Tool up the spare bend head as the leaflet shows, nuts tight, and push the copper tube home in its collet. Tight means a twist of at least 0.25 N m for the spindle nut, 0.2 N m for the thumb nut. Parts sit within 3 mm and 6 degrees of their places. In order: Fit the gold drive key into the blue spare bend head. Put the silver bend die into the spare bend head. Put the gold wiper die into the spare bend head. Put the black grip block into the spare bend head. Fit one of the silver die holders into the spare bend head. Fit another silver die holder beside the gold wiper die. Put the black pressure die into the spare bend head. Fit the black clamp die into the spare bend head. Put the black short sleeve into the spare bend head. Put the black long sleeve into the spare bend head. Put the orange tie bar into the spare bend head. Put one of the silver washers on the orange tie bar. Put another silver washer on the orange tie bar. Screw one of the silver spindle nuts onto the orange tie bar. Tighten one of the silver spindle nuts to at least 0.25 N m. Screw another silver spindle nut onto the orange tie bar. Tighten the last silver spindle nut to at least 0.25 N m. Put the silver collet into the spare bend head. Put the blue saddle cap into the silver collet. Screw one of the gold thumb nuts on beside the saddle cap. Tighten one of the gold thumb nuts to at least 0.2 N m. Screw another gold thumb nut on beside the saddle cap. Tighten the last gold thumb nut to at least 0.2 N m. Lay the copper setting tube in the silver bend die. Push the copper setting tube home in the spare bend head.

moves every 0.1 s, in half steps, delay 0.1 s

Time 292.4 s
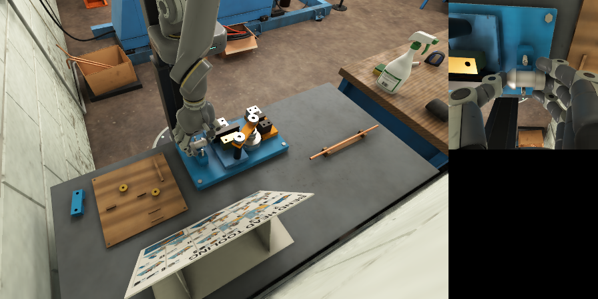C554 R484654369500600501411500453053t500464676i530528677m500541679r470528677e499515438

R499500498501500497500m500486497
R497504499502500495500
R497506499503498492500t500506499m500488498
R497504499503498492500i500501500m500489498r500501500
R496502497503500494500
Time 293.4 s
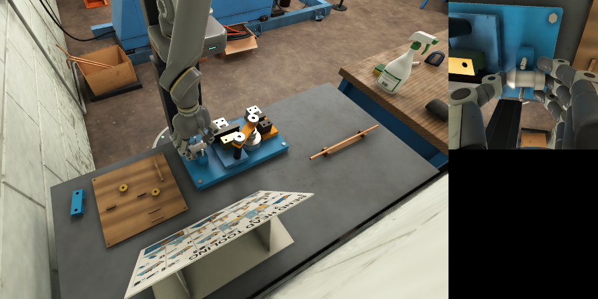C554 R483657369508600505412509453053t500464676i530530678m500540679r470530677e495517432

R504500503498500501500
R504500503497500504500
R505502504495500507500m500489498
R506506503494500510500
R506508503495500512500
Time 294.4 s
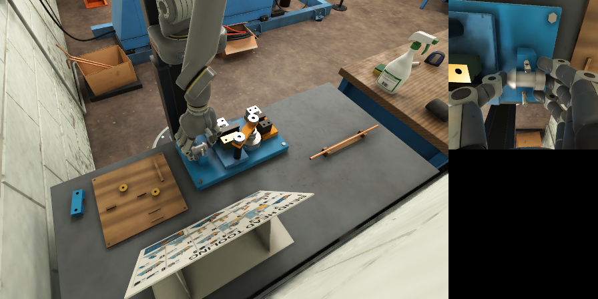C554 R484660369497600498412497453054t500464676i530530678m500541679r470530677e502518436

hold
Rt500504499m500489498
R500500500t500503499m500492499
Rt500501500m500497500
Rt500499500i500501500m500501500r500501500
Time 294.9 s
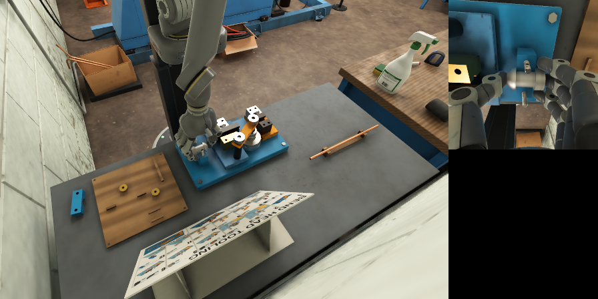C554 R484660369497600498412497453055t500464676i530530678m500542679r470530677e502518436

Rt500498500i500503500m500502500r500503500
R502498499t500497500i500504500m500503500r500504500
R500486500t500496500i500505500m500504500r500505500
R500474500t500491500i500511500m500508499r500512500
R501468502i500510500m500505499
R500468500i500508500m500501499
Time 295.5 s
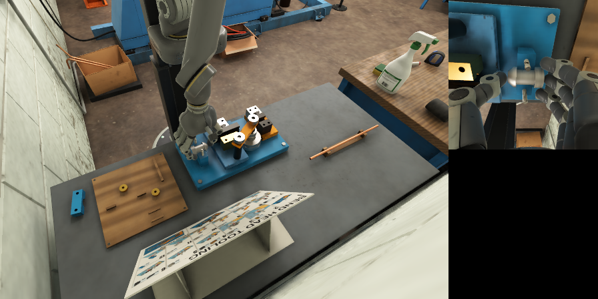C554 R485656369497600498412497453068t500457676i530539678m500549679r470539678e501516439

R498480501m500496500
R500494500m500495500
hold
hold
R497474499501494502500t500496500i500504501m500503500r500505501e500492513
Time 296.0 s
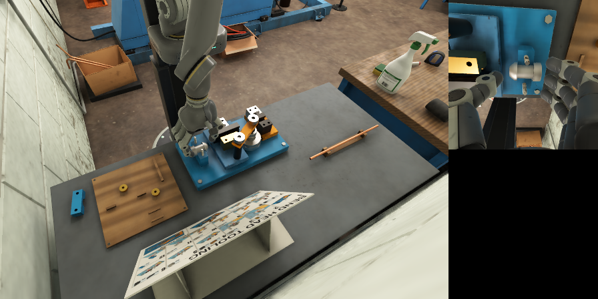C554 R485653369497600498412497453068t500453676i530544678m500545678r470544678e500515441

R491448496503486501500t500487500i500513501m500512500r500513501e487480523
R467446484502476499500t500484500i500516500m500515500r500516500e468480508
R433462468502468499500
R410488457502464499500
R401510453502464499500i500502500r500502500
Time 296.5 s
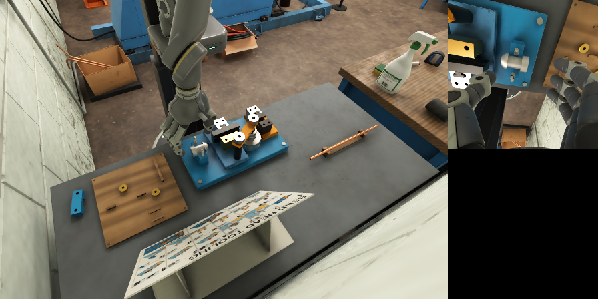C554 R471642363498600499426498432098t500438676i530560678m500560678r470560678e491511439

R397520455503462501500
R396522453500460500500
R396520453500458500500
R396518453500458500500
R398518452500458500500
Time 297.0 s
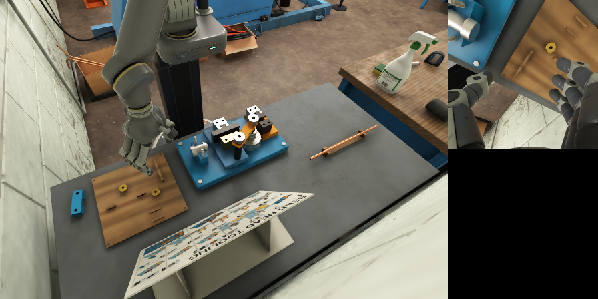C554 R445648352498600500455499411099t500437676i530561678m500560678r470561678e475519422

R399520454500458500500
R399520454499458498500
R398520452499460498500
R396520453500462500500
R398520452500462500500
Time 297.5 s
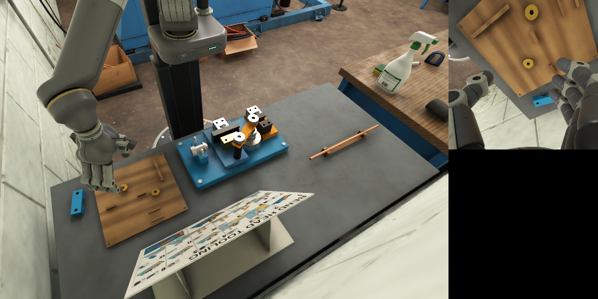C554 R416653339499600501493501400099t500437676i530561678m500560678r470561678e455531408

R400518451497464499500
R403518454497470499500
R414518462498476501500
R431518468498480501500
R457522479498486501500
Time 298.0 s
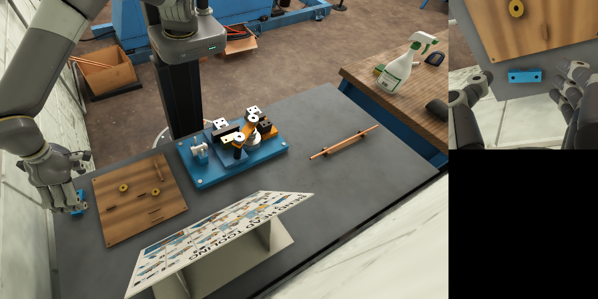C554 R390659327500600501523501403099t500437676i530561678m500560678r470561678e436547401

R479528491498490501500
R494520497
hold
hold
hold
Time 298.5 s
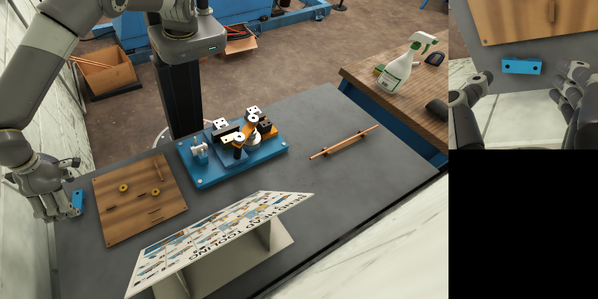C554 R386663325499600501529501404099t500437676i530561678m500560678r470561678e433551400

hold
R500514500e504508495
R499530503500502500500e503516492
R499540503e498520492
R499538503e496518493
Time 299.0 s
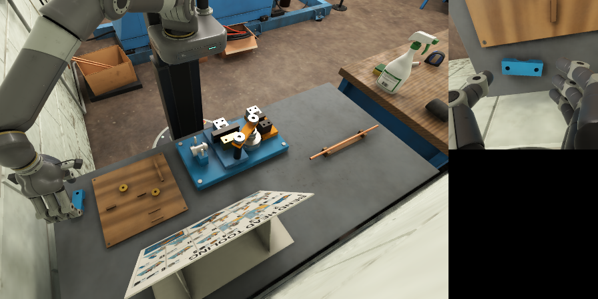C554 R385668325499600501529501404099t500437676i530561678m500560678r470561678e433554398

R499534503e494518494
R500530500e495516496
R500522500e498512496
R501516502
R501508502
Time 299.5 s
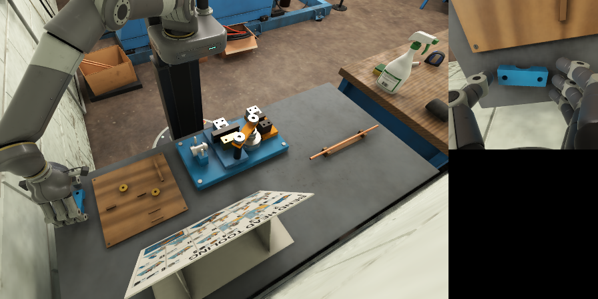C554 R385676326499600501528501404099t500437676i530561678m500560678r470561678e433558397

hold
hold
R500500500499502498500t500510500i500492500m500492500r500492500
Rt500513500i500488500m500489500r500488500
R500500500500500500500i500488500m500488500r500488500
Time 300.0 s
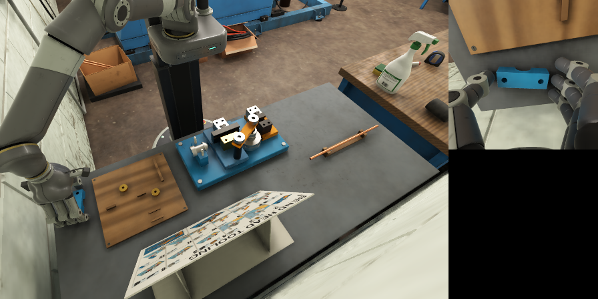C554 R385677326500600500528500404087t500444676i530554678m500554678r470554678e432559397

Ri500488500m500488500r500488500
Rt500498500i500499500m500499500r500499500
Rt500509499i500497499m500494499r500497499
Rt500521497i500493499m500489499r500493499
R501496502t500524497i500490499m500487499r500490499
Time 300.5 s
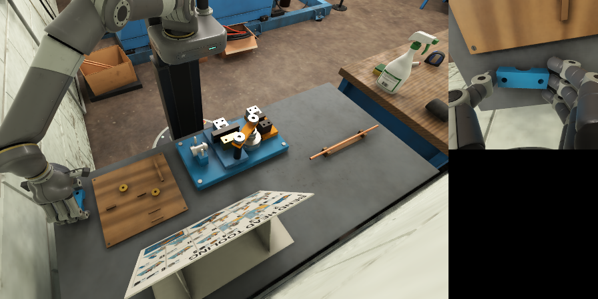C554 R385677326500600500528501404079t500449676i530544678m500551678r470544677e432559397

R503482501t500528494i500485498m500478497r500485498
R508468503500498500500t500525495i500487498m500471496r500487498
R527460513t500522496m500467496r500490499
R552458525500498500500t500517497i500497500m500472497r500497500
R574460533500496500500t500512498i500502501m500475498r500502501
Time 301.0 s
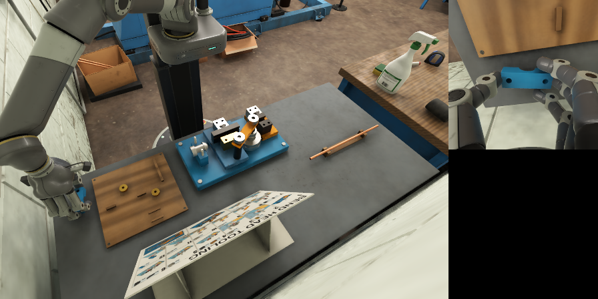C554 R394668329500600500530500404078t500455675i530529676m500556679r470528676e437549400

R587466540500494500500t500508499i500505501m500477498r500505501
R593468544t500505499i500506501m500479498r500506501
R598468543503496501500t500504500i500505501m500480499r500506501
R596466544503494501500t500506500r500503501
R597466546502492499500t500512499i500499500m500478498r500499500
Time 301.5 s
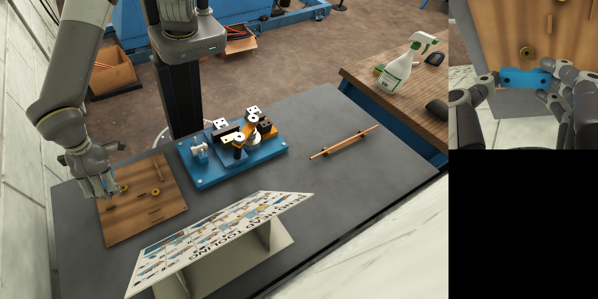C554 R417661340499600500534500406079t500450676i530535677m500552679r470535677e452530409

R595466547502494499500t500518497i500496499m500477497r500496499e554450542
R596468544502494499500t500521497i500495499m500477497r500495499e555454544
R598470543502494499500
R598470543502494499500t500518497i500499500m500478497r500499500
R596468544502494499500t500515497i500501500m500478497r500501500
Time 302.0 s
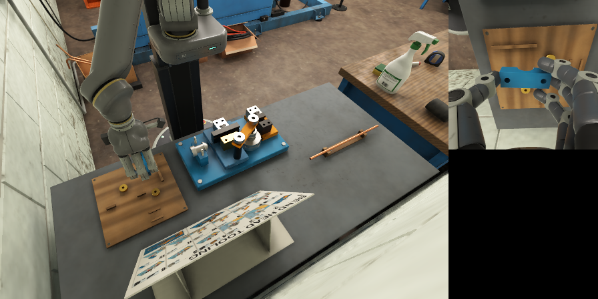C554 R447651354500600500540500408078t500452676i530531676m500554679r470530676e466517423

R596468544502494499500t500512498i500502501m500479498r500502501
R596468544502494499500t500510499i500503501m500480498r500503501
R594468545502494499500
R589470541502494499500t500510499i500502500r500502500
R581474538m500478498
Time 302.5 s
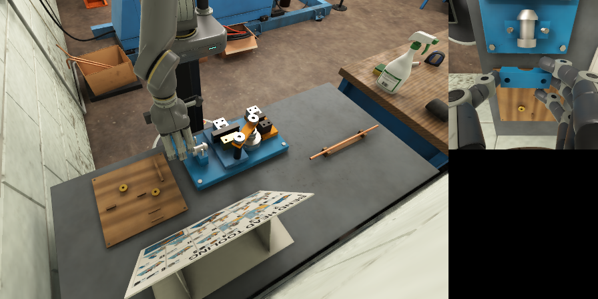C554 R471644365500600500545500411078t500452676i530533677m500554679r470533677e475508437

R569486532502496499500
R552498525t500512499m500477498r500499500
R529512512t500513498i500499500m500477497
R511520503t500515498i500498500
R503514501
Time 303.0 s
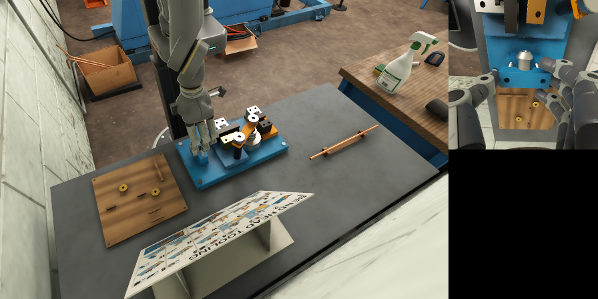C554 R483645370500600500547501411078t500451676i530533677m500553679r470533677e479507440

R498504501500498500500
R498498501t500514498m500480498
hold
hold
Rt500513498i500501500
R498500501
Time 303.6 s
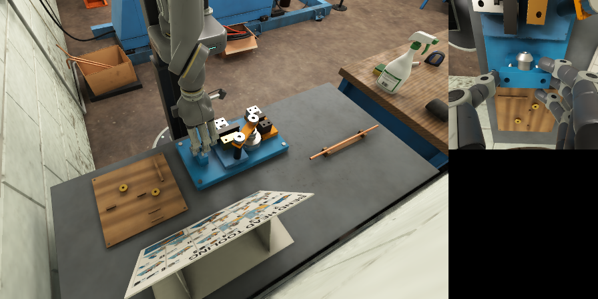C554 R483646370500600500547501412078t500451676i530533677m500553679r470533677e479507440

R498506501499502498500
R498508501498502496500
R498508501498500496500
R498506501
R498506501499500498500
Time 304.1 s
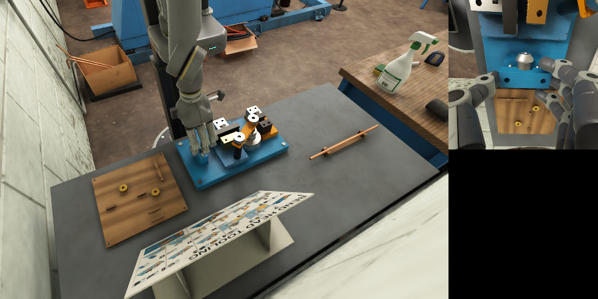C554 R482648370502600500547499412078t500451676i530533677m500553679r470533677e478508439

R500508500
R500508500
R501508502498500501500
R501508502497500504500
R501508502
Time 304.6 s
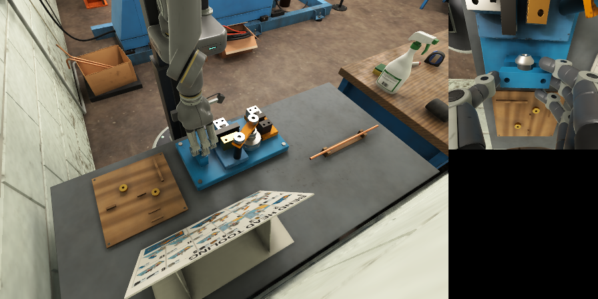C554 R482651370501600498547498412078t500451676i530533677m500553679r470533677e479509437

R503508501499500503500
R501508502500500500500
R498508501503500494500
R498506501505500488500
R499504498505500488500
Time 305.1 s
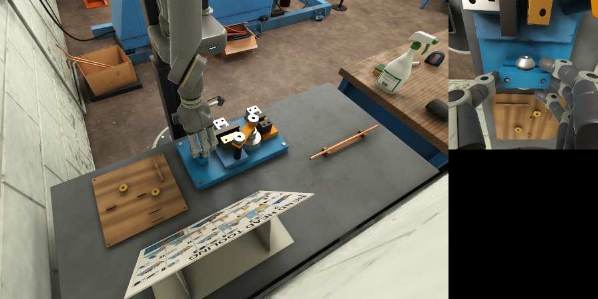C554 R482654370504600500547498412078t500451676i530533677m500553679r470533677e477510435

R500502500504500491500
R500504500
R500506500499500503500
R500506500497500506500
R500506500495500507500
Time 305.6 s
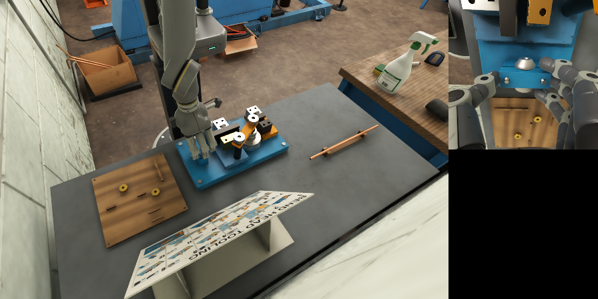C554 R482656370505600501547498411078t500451676i530533677m500553679r470533677e477511433

R500506500497500506500
R500504500497500504500
Rt500512499m500479497
hold
hold
R498502501501500502500t500506499m500490499
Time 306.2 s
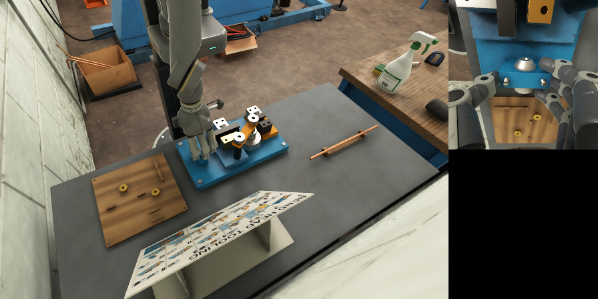C554 R482657370503600499546498411078t500451676i530533677m500553679r470533677e479511433

Rt500501500m500500501
Rt500498500i500502500m500501500r500502500
R500498500t500497500i500503500m500502500r500503500
R500486500t500496500i500505500m500503500r500505500
R500472500t500492500i500513500m500507500r500513500
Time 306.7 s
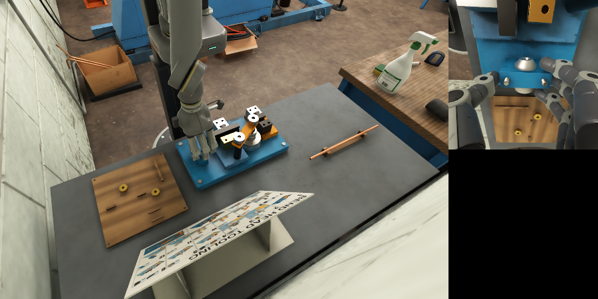C554 R482656370502600500546499411083t500449676i530535677m500556679r470535677e479511434

R501462502t500491500i500520501m500510500r500520501
R500462500t500494500m500505499r500517501
R500476500m500500499
R500492500500500500500i500504500m500496499r500504500
Rm500494500
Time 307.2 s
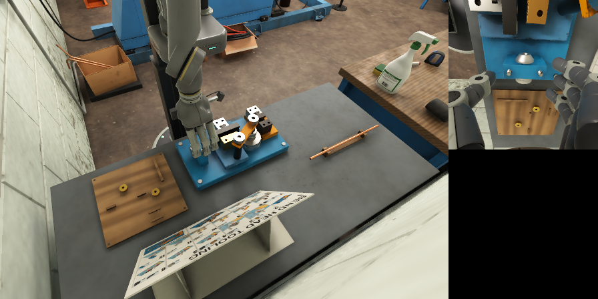C554 R482648370502600499546498411097t500441676i530555678m500562678r470555678e477507439

Rm500495500
R497498499t500504500i500496500r500496500
R491480496t500511500i500488500m500490500r500488500
R479464491500498500500t500511500i500488500m500488500
R452482478500496500500t500511500i500488500m500488500r500488500
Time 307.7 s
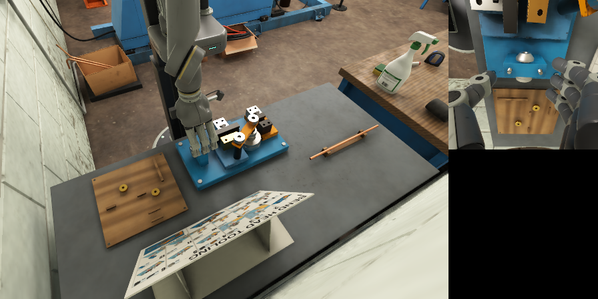C554 R480644369502600499547498412078t500449676i530547678m500550678r470547678e476506441

R426512462501492502500t500511500i500488500m500488500r500488500
R411530452501490502500t500511500i500488500m500488500r500488500
R405532448500488500500t500512500i500489500m500488500r500489500e475532443
R402530452498488501500t500511500i500495500m500489500r500494500
R404530451499488503500t500506500i500496500m500495500r500496500
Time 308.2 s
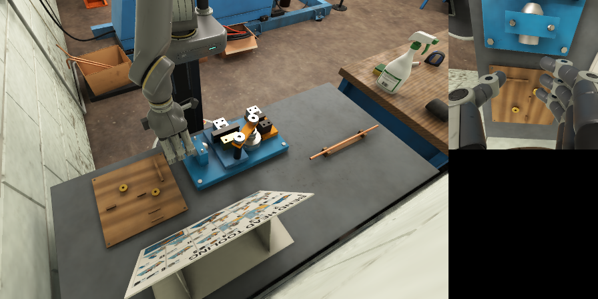C554 R458650358502600500555499416049t500462676i530532678m500535678r470532678e469513427

R403532449499488503500t500501500i500499500m500499500r500499500
R403532449499486503500t500504498i500496499m500498499r500496499
R407530452498488501500t500501500i500499500m500499500r500499500
R413530455498490501500t500505499i500498499m500498499r500498499
R423528461498490501500t500507498i500497499m500497499r500497499
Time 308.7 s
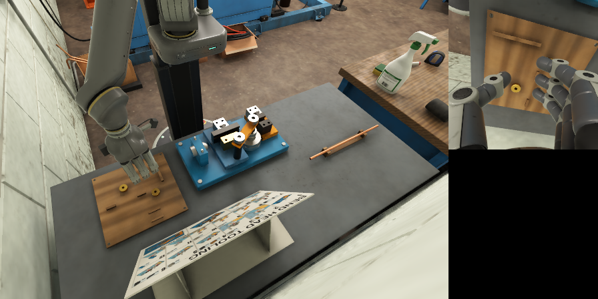C554 R429659343500600501565500424038t500468676i530529678m500530678r470528678e456526413

R436526468498494501500t500509498i500496499m500496499r500496499
R458528481498496501500t500498501i500501501m500500501r500502501
R479530491r500503501
R495518496498498501500
R500506500
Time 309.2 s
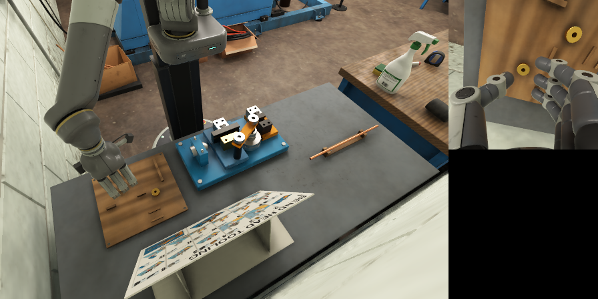C554 R419667338500600500568500427036t500470676i530528678m500529678r470528678e449533407

hold
hold
hold
R500504500
R500508500
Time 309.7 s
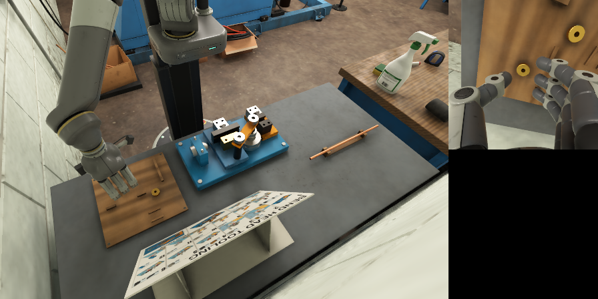C554 R419667339500600500568500427037t500469676i530528678m500529678r470529678e449533407

R500510500
R500510500
R503510501
R503510501
R502510499
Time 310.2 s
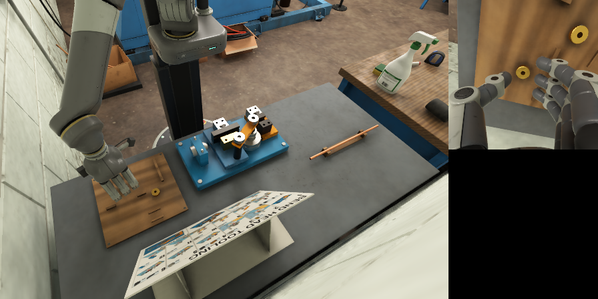C554 R420670339500600500568500427037t500469676i530528678m500529678r470529678e449535406

R500508500
R500508500
R501510502
R500510500
R500510500
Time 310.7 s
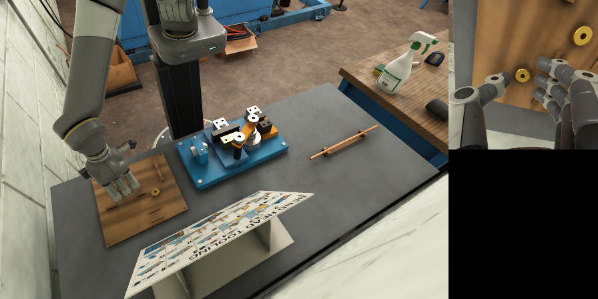C554 R420673338500600500568500427037t500469676i530528678m500529678r470529678e448536405

R500510500
R500510500
R500510500
R502510499
R502508499
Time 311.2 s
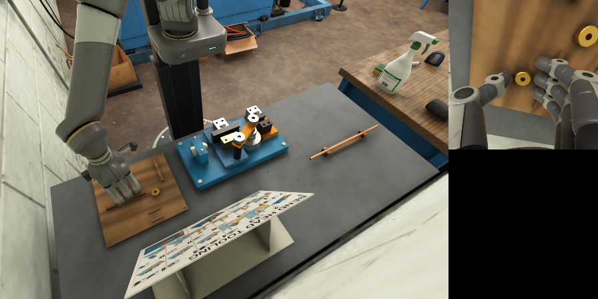C554 R420675338500600500568500427037t500469676i530528678m500529678r470529678e448538404

R500500500
Ri500501500
hold
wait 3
Rt500503500i500497500m500496500r500497500
R503500501t500511500i500490500m500490500r500490500
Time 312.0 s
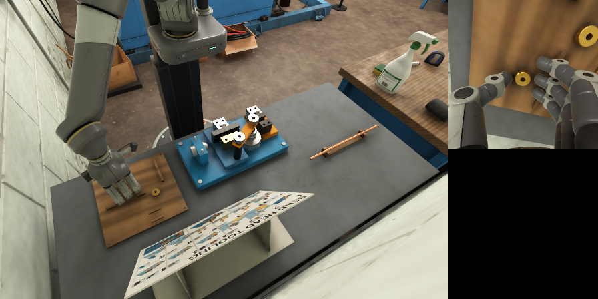C554 R420675338500600500568500427036t500469676i530529678m500528678r470528678e448538404

Rt500509498i500495499m500496499r500495499
R500500500t500519493i500490497m500490497r500490497
Rt500525489i500487495m500487495r500487495
Rt500521491m500485495
Rt500517493i500492498m500480494r500492498
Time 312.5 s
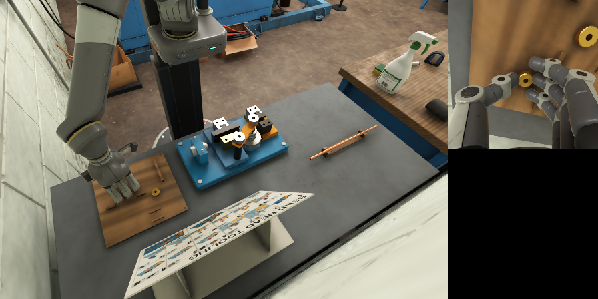C554 R420675339500600500568500427020t500485672i530511674m500528679r470511674e448538404

Rt500513495m500476493
Rt500511497i500499501m500476493r500499501
Rt500509497m500481495
Rt500509498i500501501m500482495r500501501
R501500502t500506498i500502501m500484495r500502501
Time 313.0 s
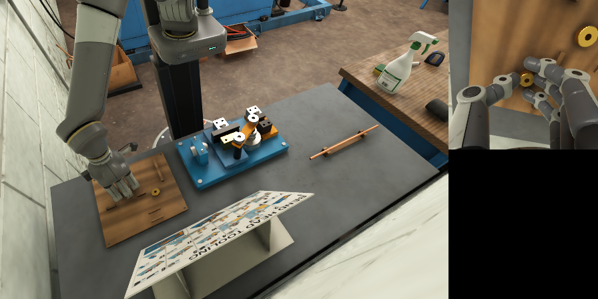C554 R420675338500600500568500427020t500483674i530510674m500527679r470510674e448538404

R511494508501496502500t500504499i500504501m500485496r500504501
R525486516501490502500t500502500i500504502m500486497r500504502
R540476524500482500500t500501500i500504502m500487497r500504502
R554468533502474499500r500503501
R565460542502462499500t500502499i500503501m500490497r500503501
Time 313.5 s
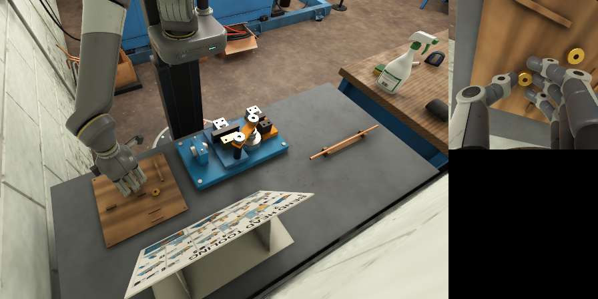C554 R430669345499600500580501440021t500479676i530515677m500524679r470515677e452531409

R576456550500452500500t500502499m500491497
R580454553500446500500m500492497
R582452552502442499500m500491497
R581454550503440501500t500505499m500491497
R583454551503438501500t500507498m500491497
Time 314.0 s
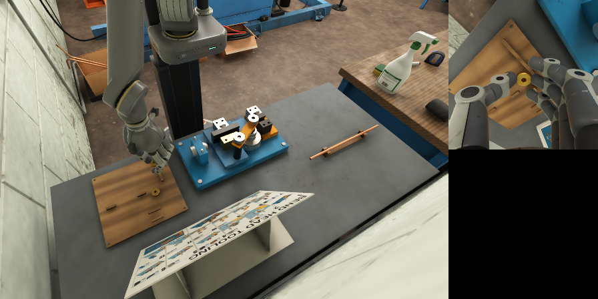C554 R452656359499600499600501491022t500477676i530516677m500523678r470516677e458515424

R584454553502440499500i500499500r500499500
R582454552502444499500m500490497
R578456549502450499500t500506498
R572460546502458499500m500492498
R559472539502466499500t500505499i500501500r500501500
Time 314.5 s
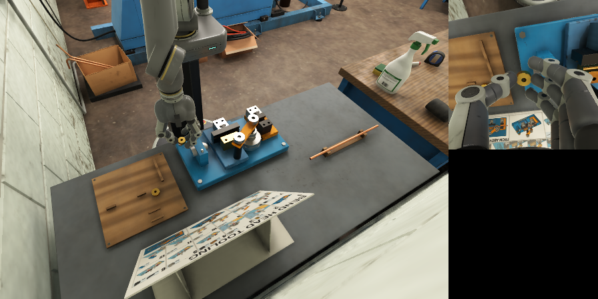C554 R472645371499600499593501536021t500478676i530516677m500523679r470515677e462505440

R547486529502474499500
R529506516t500504499
R512520505502496499500m500492498
R501518502m500493498r500501500
Rt500503499i500501500
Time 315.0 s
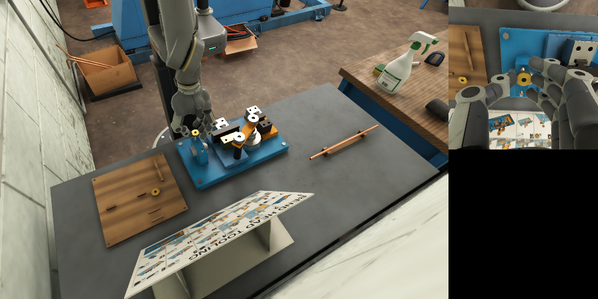C554 R479647376500600500588500547022t500478676i530517677m500523679r470516677e464505441

hold
hold
Rt500504498m500492497
R499504498t500505498i500499500
R497506499499502498500m500491497r500499500
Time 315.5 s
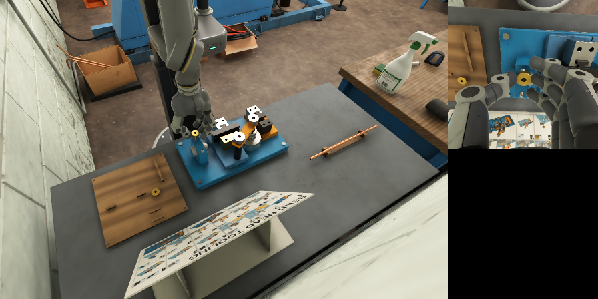C554 R479647376500600500588500547022t500477676i530517677m500522678r470517677e463505440

R496508500t500507498i500498500r500498500
R496508502498500496500t500508498
R498508501
R500508500t500506498m500492498
R502508499t500505498i500501500r500501500
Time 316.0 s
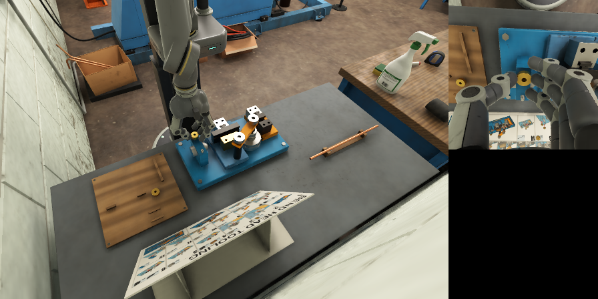C554 R478649376502600499588499547021t500478676i530515677m500523679r470515677e463505439

R500508500t500503499m500492498
R500508500i500502500m500493498r500502500
R502506499t500503499
R500500500t500504499m500492498
Rt500505499i500499500r500499500
